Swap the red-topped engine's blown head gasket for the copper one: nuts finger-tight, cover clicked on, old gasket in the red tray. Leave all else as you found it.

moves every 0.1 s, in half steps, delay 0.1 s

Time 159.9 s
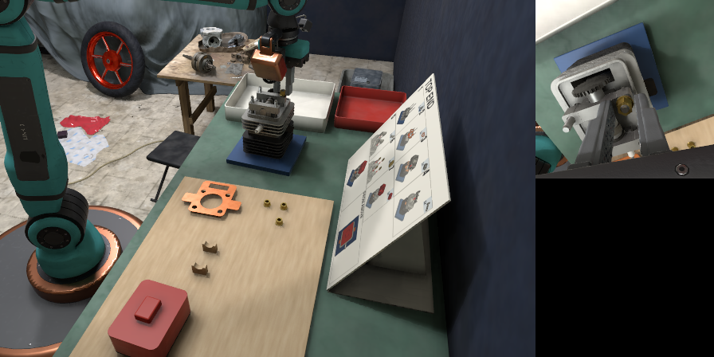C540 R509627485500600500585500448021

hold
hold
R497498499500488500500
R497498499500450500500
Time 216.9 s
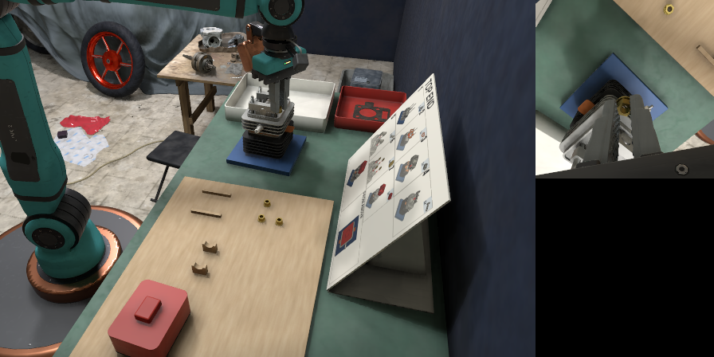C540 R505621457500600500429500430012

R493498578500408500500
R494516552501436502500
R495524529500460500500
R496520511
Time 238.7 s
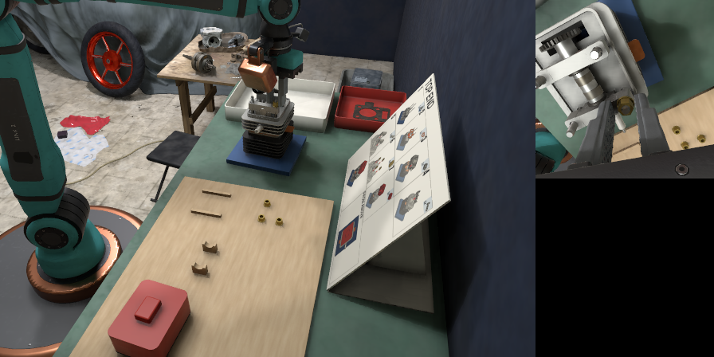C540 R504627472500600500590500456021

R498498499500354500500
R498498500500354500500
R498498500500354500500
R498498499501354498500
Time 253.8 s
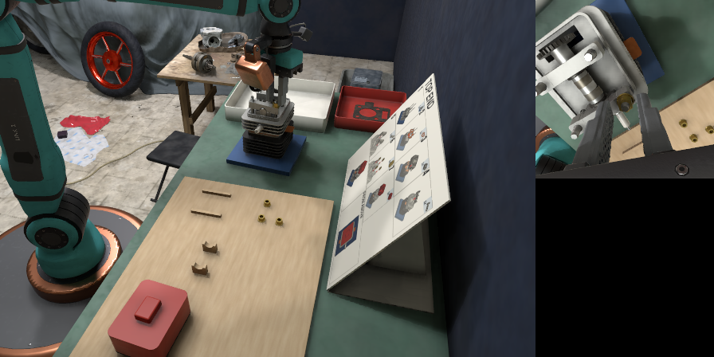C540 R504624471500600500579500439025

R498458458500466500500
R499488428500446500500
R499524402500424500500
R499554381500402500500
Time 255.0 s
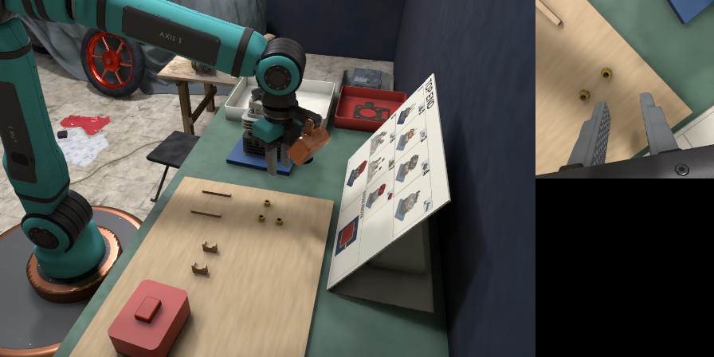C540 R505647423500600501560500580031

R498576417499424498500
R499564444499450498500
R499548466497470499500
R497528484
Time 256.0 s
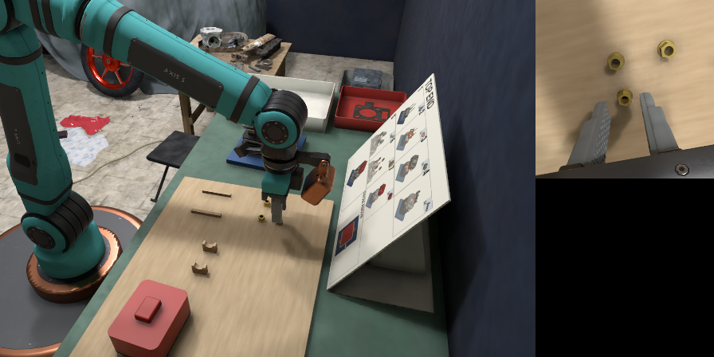C540 R505660411500600500526500597031

R498520501500502500500
R500526500
R500526500
hold
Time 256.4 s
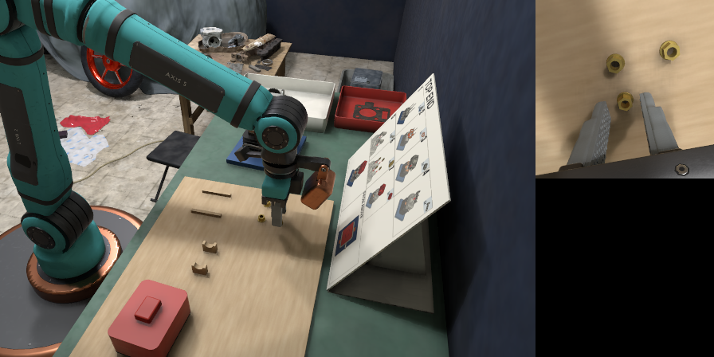C540 R505664411500600500526500596031

R499508502500500500476
hold
hold
R498498501
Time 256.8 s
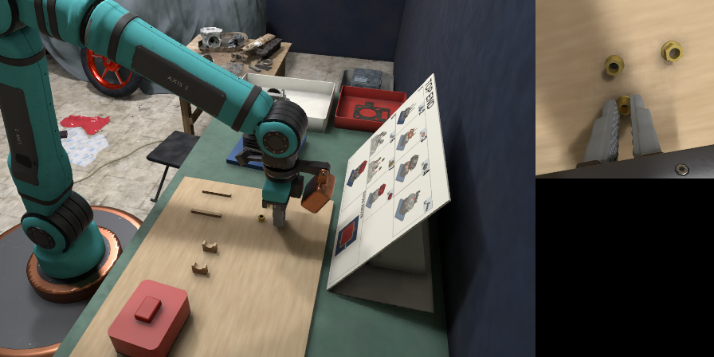C540 R505665411500600500526500596013

R498496501
R498480501500498500500
R497458503500492500500
R496424509499470498500
R495396520499442498500
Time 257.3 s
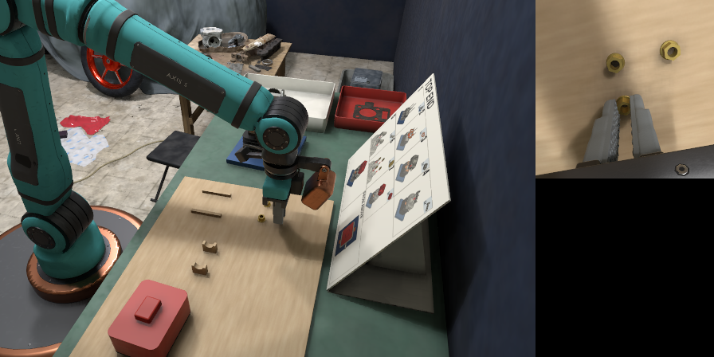C540 R505660411500600500522500598012

R493378541500410500500
R490374562500388500500
R489384582500374500500
R487398595500368500500
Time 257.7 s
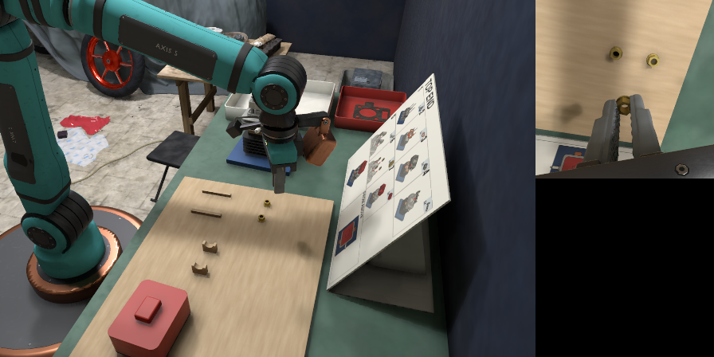C540 R504641419501600500467501594012

R485416603500366500500
R484430608501366503500
R484440610502366501500
R485448612501366502500
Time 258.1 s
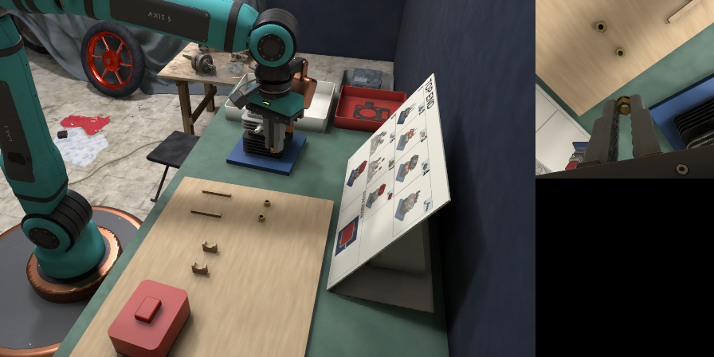C540 R502630433500600499417501555012

R485452612501366502500
R483452614500366500500
R483454615500366500500
R484454617502366500500
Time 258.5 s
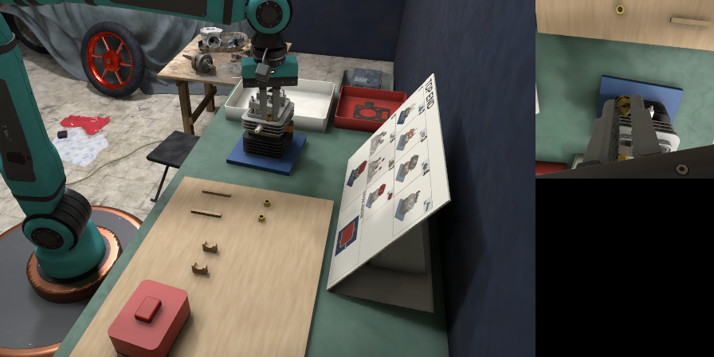C540 R500622451500600499401500484012

R482454622501366502500
R484456627501366503500
R482468633500370500500
R481486635500378500500
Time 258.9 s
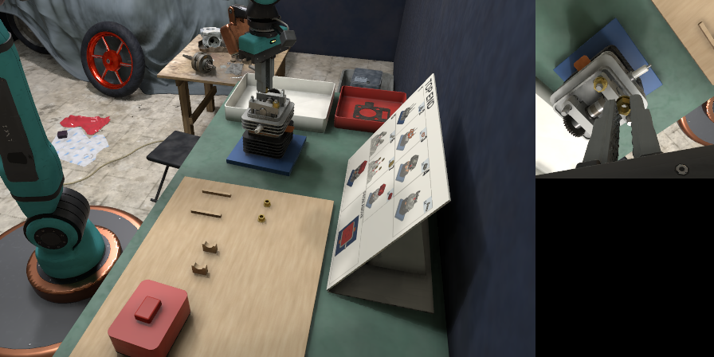C540 R497615471500600499439500421012

R484510612500400500500
R487532583501422502500
R492544548502448501500
R495542523502468502500
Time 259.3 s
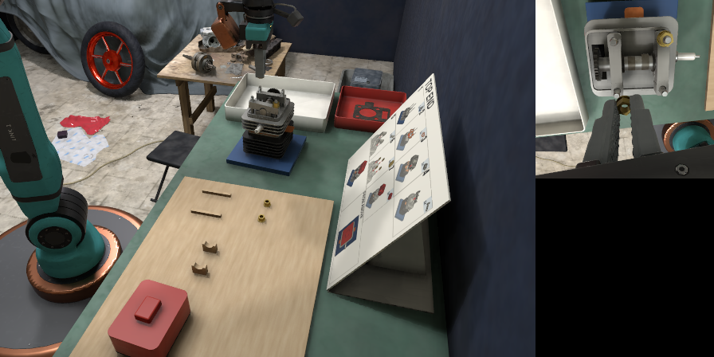C540 R495617488500600499489499401012

R496530506502484500500
hold
hold
hold
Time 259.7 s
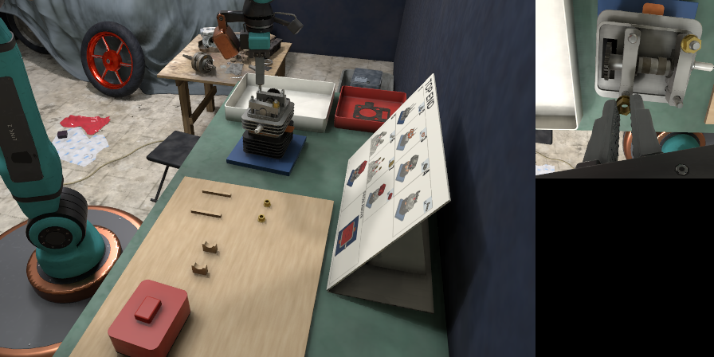C540 R495622490500600500500500400012

hold
hold
hold
hold
R500498498
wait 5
R496500498
hold
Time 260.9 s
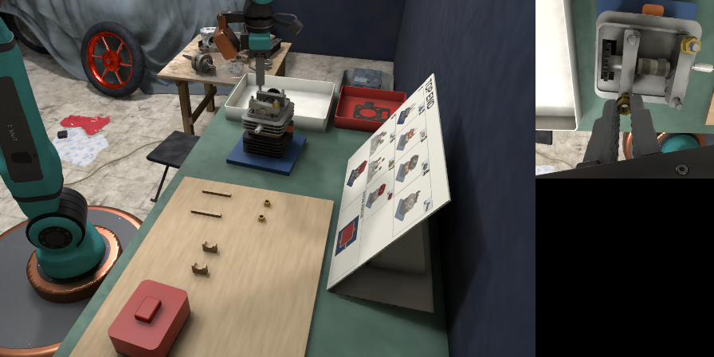C540 R495622490500600500500500400012

hold
R498504500
R498508500
R498512500
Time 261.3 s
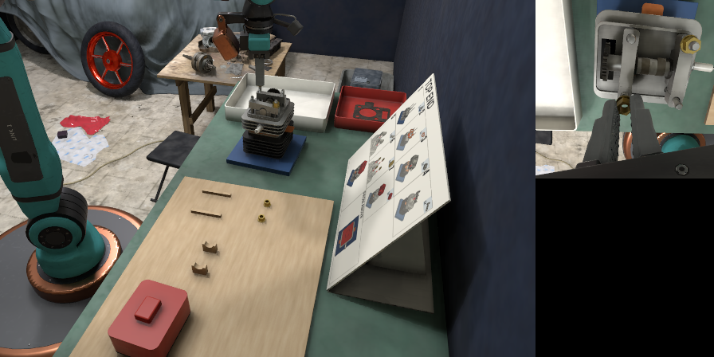C540 R495623489500600500500500400012

R498512500
R498512500
R498512498
R498510498
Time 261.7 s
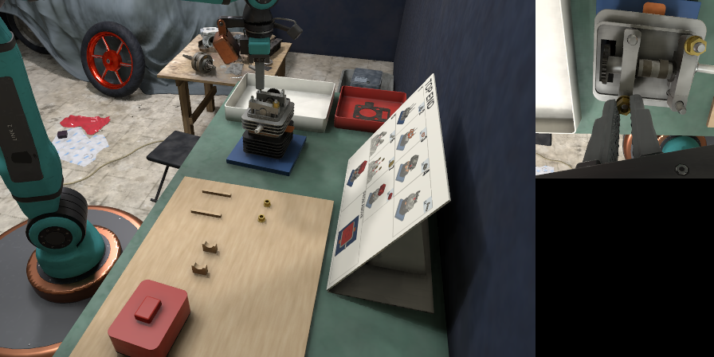C540 R495625490500600500500500400012

hold
hold
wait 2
R500502500500508500500
R500502500500544500500
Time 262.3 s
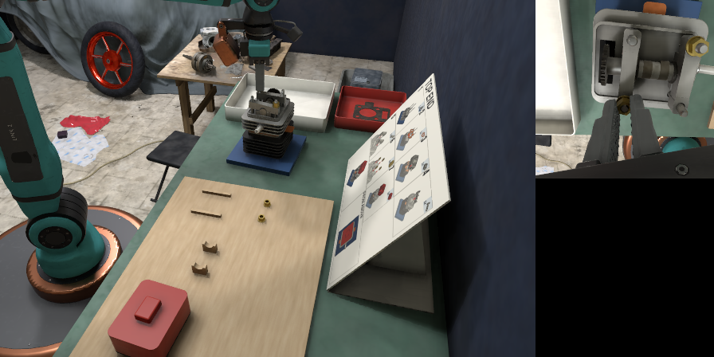C540 R495626489500600500499500400012

R500502500500588500500
R500502500500622500500
R500502500500638500500
R500502500500644500500
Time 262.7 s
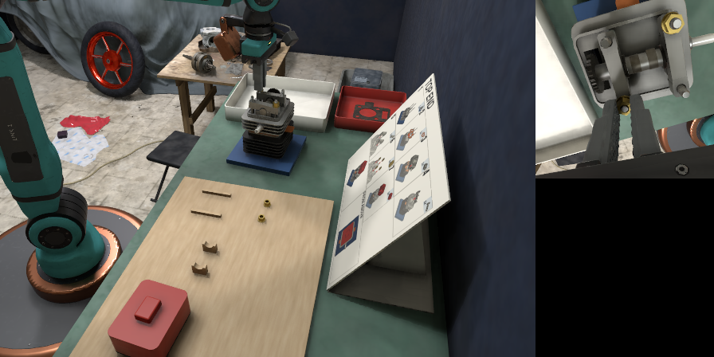C540 R495626490500600500447500415012

R499502498499644498500
R499502499500646497500
R498502499501644498500
R498502499501646498500
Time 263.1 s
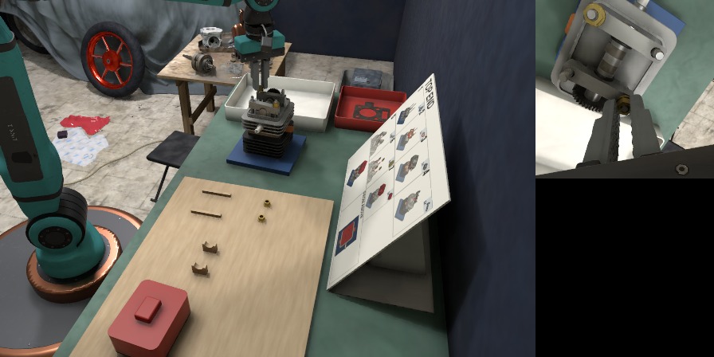C540 R495626490500600500405500469012

R498502500500646500500
R498502500500646500500
R498502498500644500500
R499502498499644498500
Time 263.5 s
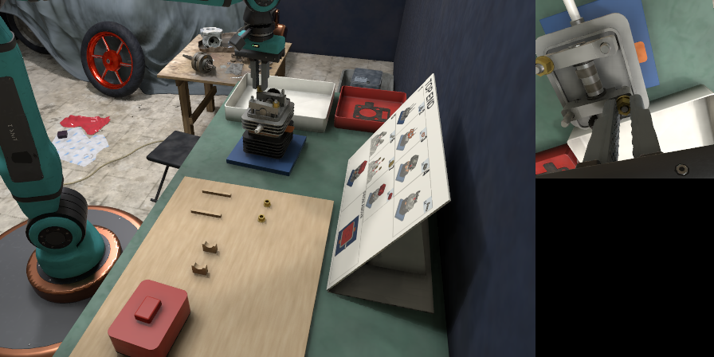C540 R495626490500600500412500547012

R499502498499644498500
R499502499500646500500
R498502499500646500500
R498502499500646500500
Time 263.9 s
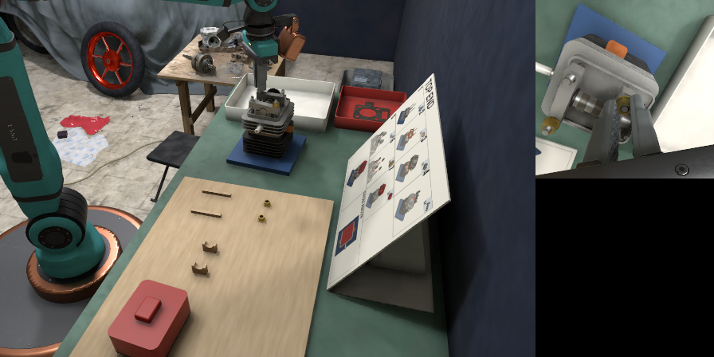C540 R495626490500600500472500596012

R498502500500646500500
R498502500500646500500
R498502500500646500500
R497502499500644500500
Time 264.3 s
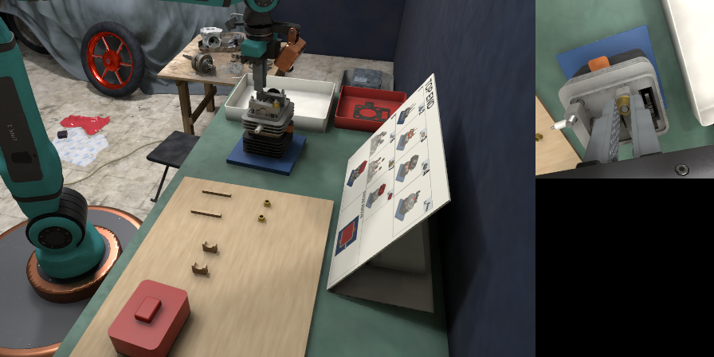C540 R495626489500600501550500587012

R497502500500644500500
R499502499500644500500
R498502499499646502500
R498502499499646502500
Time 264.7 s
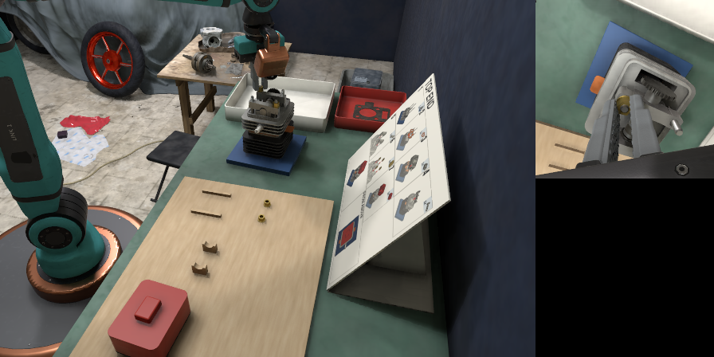C540 R495626489501600500597499525012

R498502500500646502500
R498502500500644500500
R498502500500636500500
R498502501500624500500
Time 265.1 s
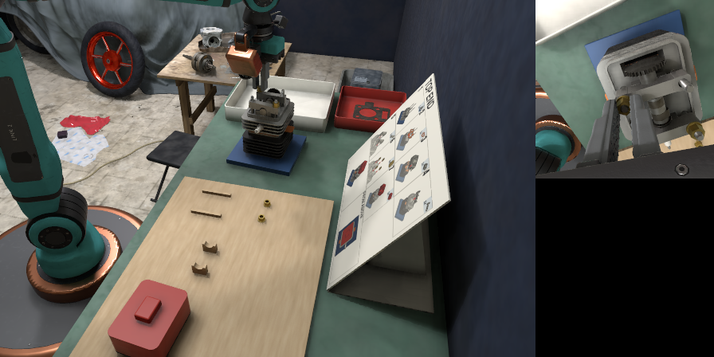C540 R495626489500600500580500440012

R500502500500592500500
R499502499500554500500
hold
hold
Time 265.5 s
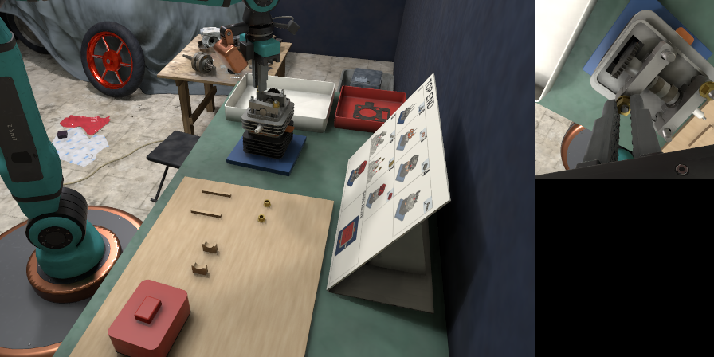C540 R495626489500600500551500414012

hold
R498502499500502500500
hold
hold
R498498499500500500500
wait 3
R498498499500500500514
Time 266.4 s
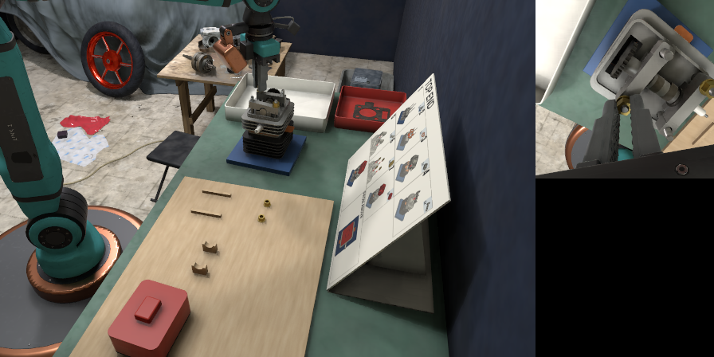C540 R495626489500600500550500413012

R498498499500500500509
hold
hold
R498498499500492500500
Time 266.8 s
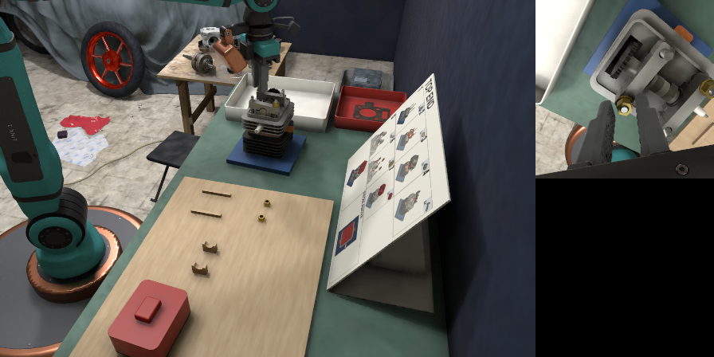C540 R495626489500600500550500413021

R498498499500456500500
R498500499500412500500
R498500499500376500500
R499498502500360500500
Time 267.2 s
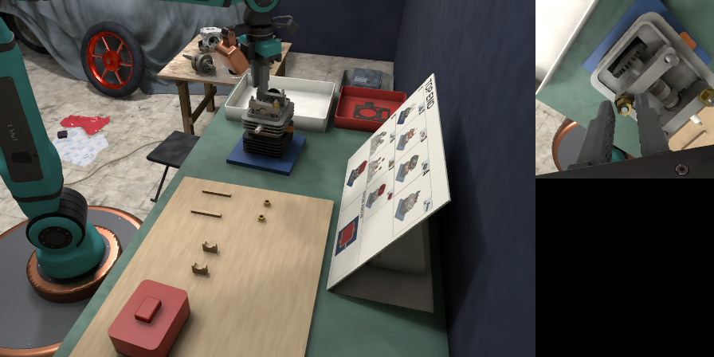C540 R495627489500600500571500430021

R498496501500356500500
R498496501500354500500
R498496499500354500500
R498498498500354500500
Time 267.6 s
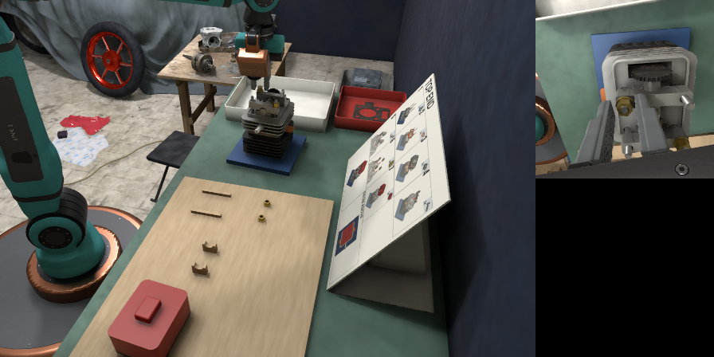C540 R495626490500600500600500502021

R498498498500354498500
R498498499501354498500
R498498499501354498500
R497498500500354500500
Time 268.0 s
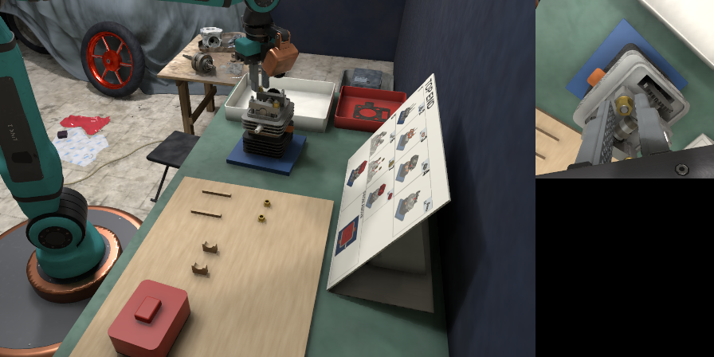C540 R495626489500600500574500567021

R499498498500354500500
R497498499500354500500
R498496498500354500500
R498496500500354500500
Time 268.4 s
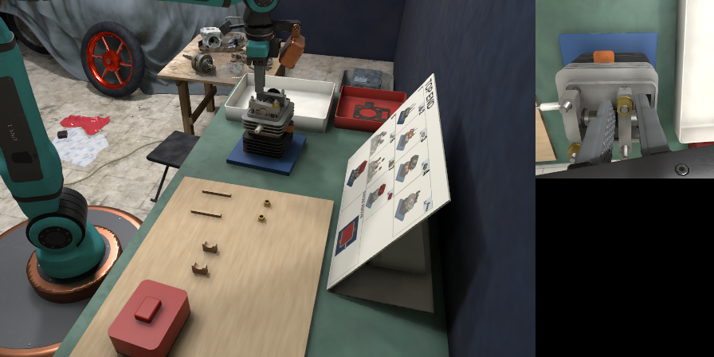C540 R495627489500600500502500600021

R498496500500354500500
R498498499500354500500
R498498499500354500500
R499498499500354500500
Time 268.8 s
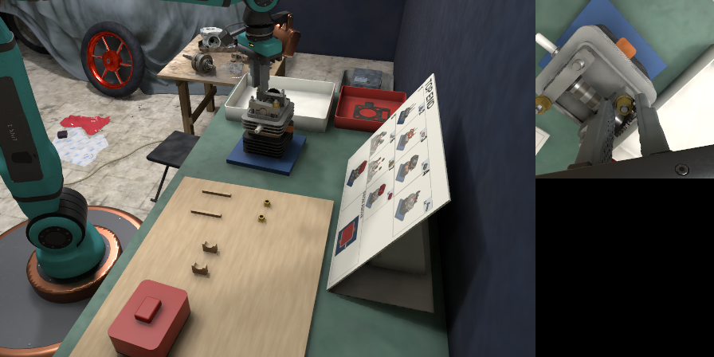C540 R495626490500600500422500563021

R499498498500354500500
R499498498500354500500
R498498498500354500500
R498498500500354502500
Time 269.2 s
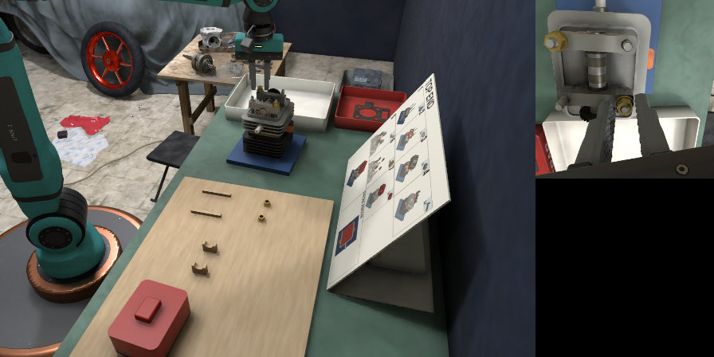C540 R495626489501600500400501497021

R498498500500362502500
R500498500499374502500
R498498499500408500500
R497498500500448500485
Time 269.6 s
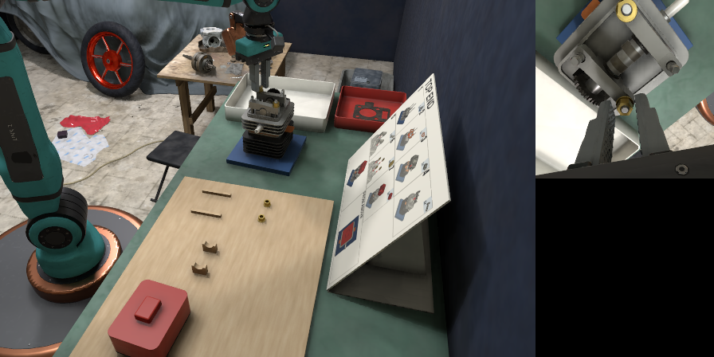C540 R495626489500600500437500422021

R497498500
hold
hold
R497498499500502500500
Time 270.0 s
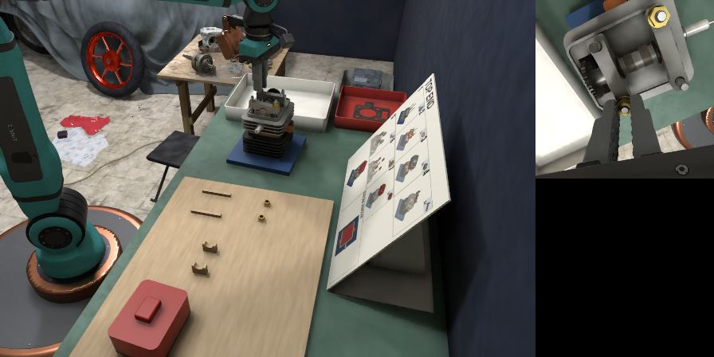C540 R495626489500600500450500414012

R497498499500536500500
R497498499500580500500
R497498499500620500500
R497498500500638500500
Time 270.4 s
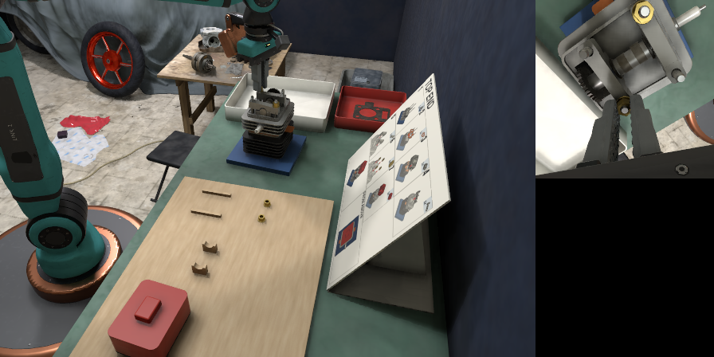C540 R495626489500600500430500428012

R498498499500644500500
R498498499500646500500
R498498499500646500500
R498498500500646498500
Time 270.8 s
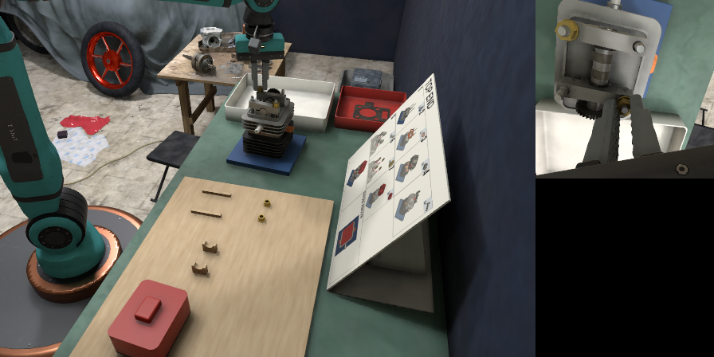C540 R495626489500600500400500500012

R498498500500646498500
R498498501499646498500
R498498501500646500500
R499498498500646500500
